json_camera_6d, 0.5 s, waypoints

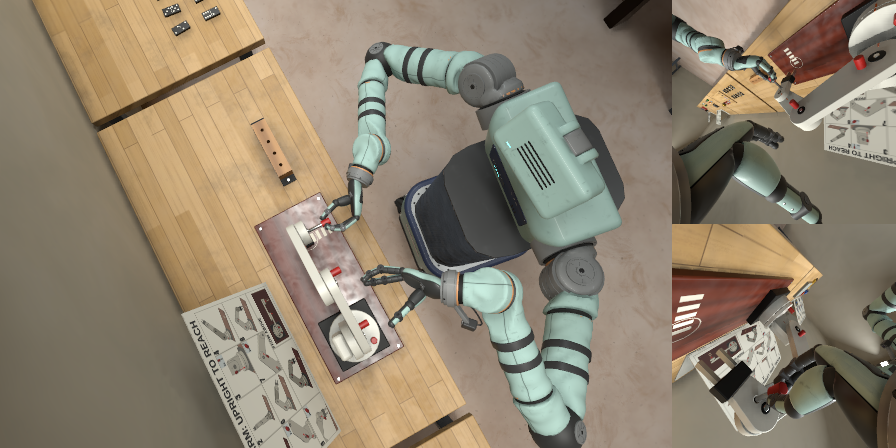R -21 -6 1113, -87 48 -8, 49 86 -13, 10, tips 13 27 104, 17 51 105, 3 49 105. L 80 141 869, -88 47 -7, 40 66 -63, 81, tips 13 11 103, 18 -89 104, 3 -90 105. Base. Camera 2055, 0 -14 -99
{"right": {"position": [-0.021, -0.006, 1.113], "rotation": [-0.005, 0.154, 0.988, 0.489, 0.863, -0.131], "gripper": 0.010, "thumb": [0.013, 0.027, 0.104], "index": [0.017, 0.051, 0.105], "middle": [0.003, 0.049, 0.105]}, "left": {"position": [0.080, 0.141, 0.869], "rotation": [0.249, 0.587, 0.771, 0.404, 0.660, -0.633], "gripper": 0.081, "thumb": [0.013, 0.011, 0.103], "index": [0.018, -0.089, 0.104], "middle": [0.003, -0.090, 0.105]}, "base": [0.000, 0.000, 0.000]}

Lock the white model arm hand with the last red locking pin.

{"right": {"position": [-0.023, -0.005, 1.113], "rotation": [-0.006, 0.154, 0.988, 0.489, 0.863, -0.131], "gripper": 0.008, "thumb": [0.013, 0.029, 0.104], "index": [0.018, 0.050, 0.105], "middle": [0.004, 0.048, 0.104]}, "left": {"position": [0.080, 0.140, 0.869], "rotation": [0.249, 0.587, 0.770, 0.404, 0.660, -0.634], "gripper": 0.081, "thumb": [0.012, 0.011, 0.103], "index": [0.018, -0.089, 0.104], "middle": [0.003, -0.090, 0.105]}, "base": [0.000, 0.000, 0.000]}
